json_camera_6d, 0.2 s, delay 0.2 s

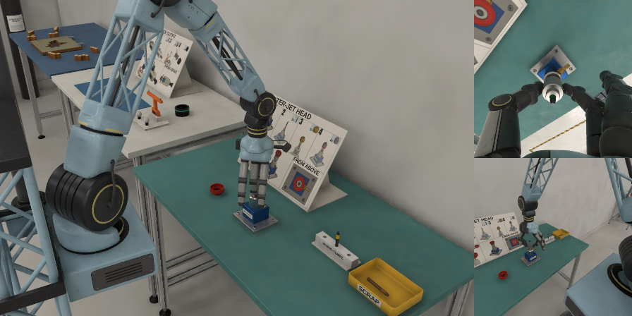R 61 83 1499, 0 88 48, -19 47 -86, 30, tips 0 -28 175, 30 95 176, 0 25 177, -30 94 176. Camera 1734, 0 -88 -48
{"arm": {"position": [0.061, 0.083, 1.499], "rotation": [0.983, 0.088, -0.163, -0.185, 0.473, -0.861], "gripper": 0.030, "thumb": [0.000, -0.028, 0.175], "index": [0.030, 0.095, 0.176], "middle": [0.000, 0.025, 0.177], "ring": [-0.030, 0.094, 0.176]}}

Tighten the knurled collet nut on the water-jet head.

{"arm": {"position": [0.060, 0.083, 1.499], "rotation": [0.983, 0.087, -0.161, -0.183, 0.475, -0.861], "gripper": 0.043, "thumb": [0.000, -0.036, 0.175], "index": [0.030, 0.103, 0.172], "middle": [0.000, 0.033, 0.177], "ring": [-0.030, 0.102, 0.172]}}
